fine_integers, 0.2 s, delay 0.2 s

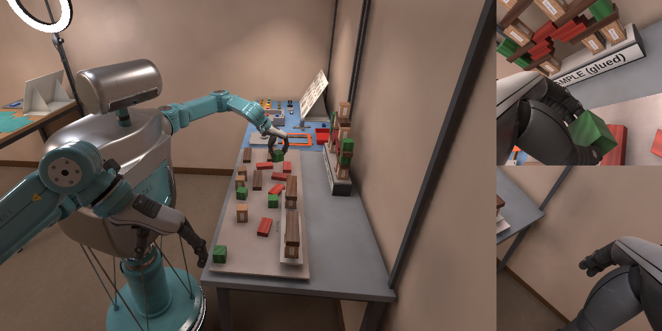R 453 -371 332, 0 0 -100, 98 20 0, 96, tips 15 -12 123, 21 106 124, 4 106 125. L 509 393 152, 0 0 -100, -76 -65 0, 35, tips 15 -22 124, 21 -72 125, 4 -73 125. Base. Camera 698 -674 729, -25 82 -51, 96 28 -3
45328,-37148,33228,19861,24280,23,9600,1504,-1194,12310,2121,10563,12425,406,10616,12531,50897,39256,15168,-28517,13109,47,3514,1504,-2205,12421,2134,-7184,12514,392,-7254,12493,0,0,0

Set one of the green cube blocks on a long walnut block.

45339,-37131,33251,19861,24283,33,9600,1501,-1190,12311,2123,10560,12426,403,10614,12531,55814,31519,16344,-25923,17753,-2,2071,1619,-3622,12128,2062,-6233,12312,407,-6784,12368,0,8,0
